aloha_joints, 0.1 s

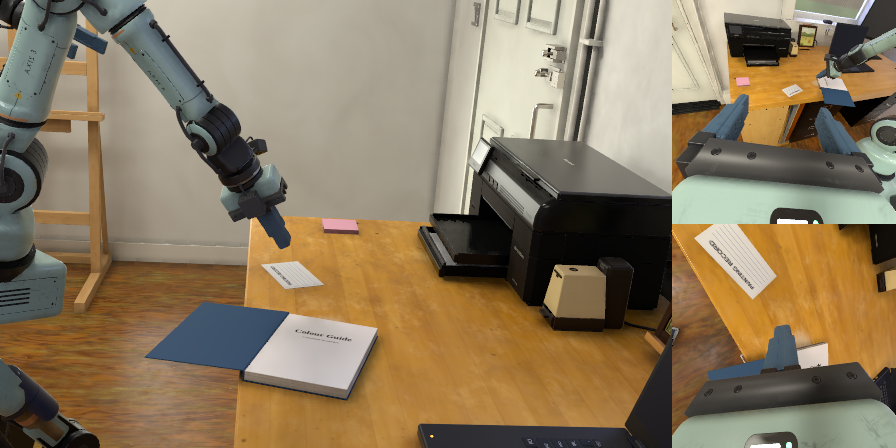R joints 36 -7 -12 128 40 11 53, 246 -484 120, 50 -23 -83, 46 -74 48, 0. L joints -16 -26 -12 127 50 53 83, 252 83 366, 37 -86 -35, -92 -39 -1, 94. Torso joints 280. Camera -712 -1386 564, 74 61 -30, 65 -76 7
[-0.286, -0.455, -0.209, 2.220, 0.871, 0.929, 1.454, 1.00, 0.625, -0.122, -0.210, 2.228, 0.700, 0.198, 0.920, 0.00, 0.280]

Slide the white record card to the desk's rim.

[-0.286, -0.454, -0.209, 2.219, 0.872, 0.929, 1.454, 1.00, 0.690, -0.057, 0.062, 2.296, 0.879, -0.123, 0.799, 0.00, 0.280]
